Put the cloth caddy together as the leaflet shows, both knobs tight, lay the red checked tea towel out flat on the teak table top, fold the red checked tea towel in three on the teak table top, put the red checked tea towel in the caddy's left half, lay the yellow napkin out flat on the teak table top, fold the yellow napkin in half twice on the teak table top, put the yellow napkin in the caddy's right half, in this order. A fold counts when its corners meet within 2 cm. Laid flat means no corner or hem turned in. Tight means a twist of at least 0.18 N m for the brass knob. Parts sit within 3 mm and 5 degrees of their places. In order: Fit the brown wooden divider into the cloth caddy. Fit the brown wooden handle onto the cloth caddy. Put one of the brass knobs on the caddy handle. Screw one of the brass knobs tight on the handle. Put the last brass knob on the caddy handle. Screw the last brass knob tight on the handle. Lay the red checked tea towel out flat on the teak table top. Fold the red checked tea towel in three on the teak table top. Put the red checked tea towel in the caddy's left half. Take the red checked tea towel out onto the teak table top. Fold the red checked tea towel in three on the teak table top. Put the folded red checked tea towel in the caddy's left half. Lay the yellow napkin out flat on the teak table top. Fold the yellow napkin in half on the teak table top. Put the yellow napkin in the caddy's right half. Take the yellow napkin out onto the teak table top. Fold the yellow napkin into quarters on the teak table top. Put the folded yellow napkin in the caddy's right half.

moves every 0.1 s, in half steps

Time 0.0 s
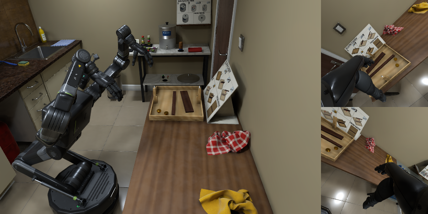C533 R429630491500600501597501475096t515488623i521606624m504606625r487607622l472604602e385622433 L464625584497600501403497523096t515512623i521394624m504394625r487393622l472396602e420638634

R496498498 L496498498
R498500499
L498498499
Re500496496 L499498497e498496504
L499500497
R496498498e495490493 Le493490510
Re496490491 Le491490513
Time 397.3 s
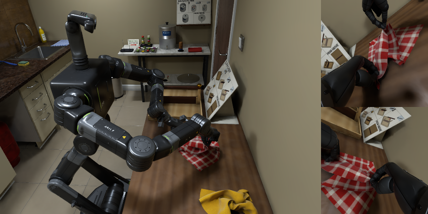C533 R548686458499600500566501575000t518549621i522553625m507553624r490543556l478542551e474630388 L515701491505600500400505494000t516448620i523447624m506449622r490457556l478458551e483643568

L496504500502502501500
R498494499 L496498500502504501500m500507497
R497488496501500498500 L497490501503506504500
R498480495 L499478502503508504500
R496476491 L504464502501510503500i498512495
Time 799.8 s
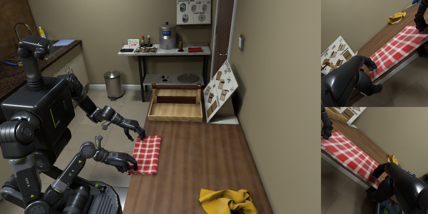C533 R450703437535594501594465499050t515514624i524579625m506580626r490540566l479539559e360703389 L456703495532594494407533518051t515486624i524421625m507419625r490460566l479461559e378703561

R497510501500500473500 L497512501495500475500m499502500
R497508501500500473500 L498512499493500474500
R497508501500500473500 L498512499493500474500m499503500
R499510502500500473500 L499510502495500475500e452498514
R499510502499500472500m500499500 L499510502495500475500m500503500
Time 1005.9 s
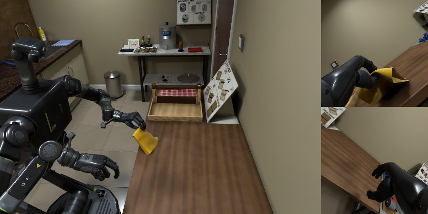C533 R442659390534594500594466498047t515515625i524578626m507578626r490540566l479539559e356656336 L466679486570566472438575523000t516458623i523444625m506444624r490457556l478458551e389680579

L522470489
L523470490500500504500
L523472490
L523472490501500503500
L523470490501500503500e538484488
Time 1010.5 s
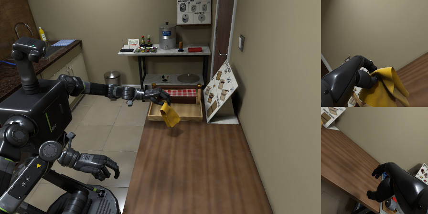C533 R442659390534594501594466498047t515515625i524578626m507578626r490540566l479539559e356656336 L502652507572569492431572506000t516458623i523444625m506444624r490457556l478458551e410666575

L539498550500494500500e496482516
L539498550
L539498550498496499500
L538498552500496500500
L538496553501496498500
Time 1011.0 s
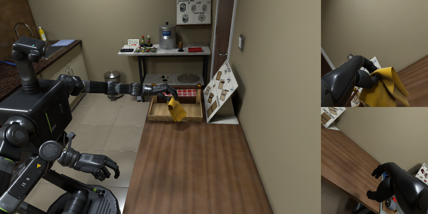C533 R442659390534594500594466498047t515515625i524578626m507578626r490540566l479539559e356656336 L512652519572569495431572503000t516458623i523444625m506444624r490457556l478458551e409663579

L536496552
L536498552500498500500
L536500552500498500500
L537502551
L537502551500498500500
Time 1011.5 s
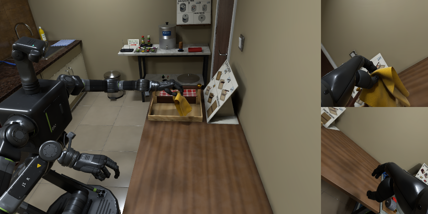C533 R442659390534594500594466498047t515515625i524578626m507578626r490540566l479539559e356656336 L521653532572569496431572502000t516458623i523444625m506444624r490457556l478458551e408660581

L539502550e505484503
L538502552500498500500
L537502551
L537502551498498499500
L535506550
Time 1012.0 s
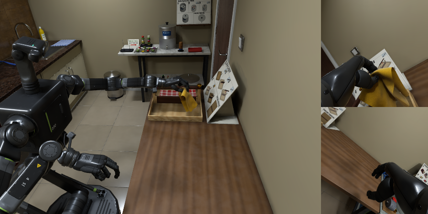C533 R442659390534594500594466498047t515515625i524578626m507578626r490540566l479539559e356656336 L531654545572569497431572501000t516458623i523444625m506444624r490457556l478458551e410656581

L534512552
L532520551
L524526540501498498500
L514532525
L504532513
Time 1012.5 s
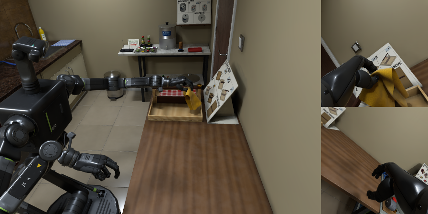C533 R442659390534594500594466498047t515515625i524578626m507578626r490540566l479539559e356656336 L538660556572569498431572500000t516458623i523444625m506444624r490457556l478458551e411656580

L497526505500500500500
L495518502
L492512498
L489510499
L484514501
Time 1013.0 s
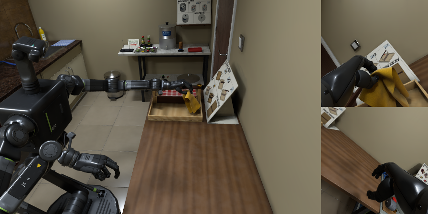C533 R442659390534594500594466498047t515515625i524578626m507578626r490540566l479539559e356656336 L537665556572569498431572500000t516458623i523444625m506444624r490457556l478458551e410659579

L480516503
L476516503
L476516503
L476516503
L474516502501500503500e480502517
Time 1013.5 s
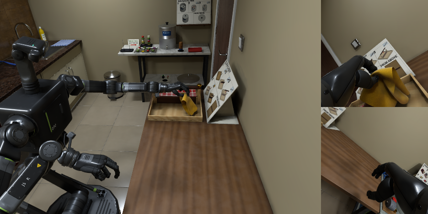C533 R442659390534594500594466498047t515515625i524578626m507578626r490540566l479539559e356656336 L532670557572569498431572500000t516458623i523444625m506444624r490457556l478458551e405663581

L474516502
L474516502
L474516502499500502500
L474514502
L474514502501500503500
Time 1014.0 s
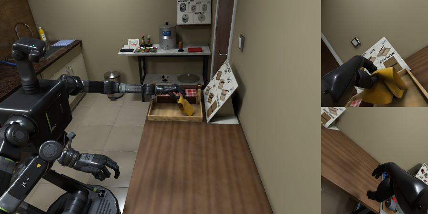C533 R442659390534594500594466498047t515515625i524578626m507578626r490540566l479539559e356656336 L526674558571570498430571500000t516458623i523444625m506444624r490457556l478458551e400665584

L476514503
L476514503501500503500
L476516503
L477514501499500502500
L477514501498500504500
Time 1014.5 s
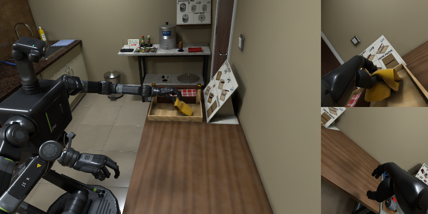C533 R442659390534594500594466498047t515515625i524578626m507578626r490540566l479539559e356656336 L520678558570572498428570500000t516458623i523444625m506444624r490457556l478458551e394666587

L478512502
L482510500501500503500
L487508500
hold
hold
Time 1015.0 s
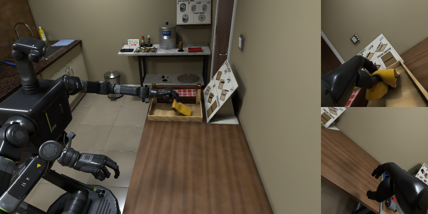C533 R442659390534594500594466498047t515515625i524578626m507578626r490540566l479539559e356656336 L516681559568573498427568500000t516458623i523444625m506444624r490457556l478458551e391667588

hold
hold
hold
L499498497
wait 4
L496498500
L491500500
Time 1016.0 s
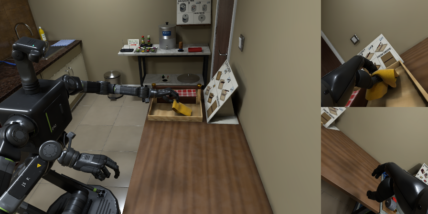C533 R442659390534594500594466498047t515515625i524578626m507578626r490540566l479539559e356656336 L516681558568573498427568500000t516458623i523444625m506444624r490457556l478458551e391667588

L487500504
L482502504
L479504505
L477506506501500498500
L475506505
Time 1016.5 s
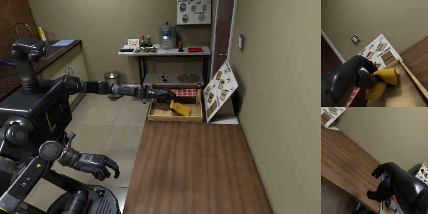C533 R442659390534594500594466498047t515515625i524578626m507578626r490540566l479539559e356656336 L511682559569573498427569500000t516458623i523444625m506444624r490457556l478458551e387667590

L476508503
L478506504501502503500
L478508504500502504500
L478508504500500504500
L478510502500500504500
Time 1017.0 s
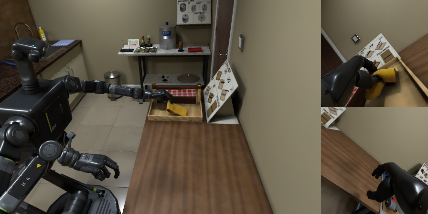C533 R442659390534594500594466498047t515515625i524578626m507578626r490540566l479539559e356656336 L506684560567574498426567501000t516458623i523444625m506444624r490457556l478458551e382667592

L480510503500500504500
L483508502500500504500
L487508502
L492506503501500503500
hold
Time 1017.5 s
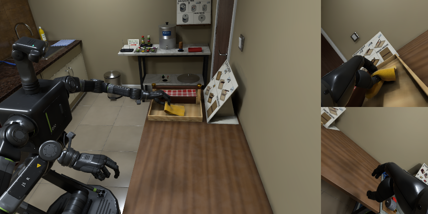C533 R442659390534594500594466498047t515515625i524578626m507578626r490540566l479539559e356656336 L502687561565576498424565501000t516458623i523444625m506444624r490457556l478458551e379665594

hold
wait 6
L498500499
L496502500501500503500
L491506500501498507500
L488506501501498507500e499476511
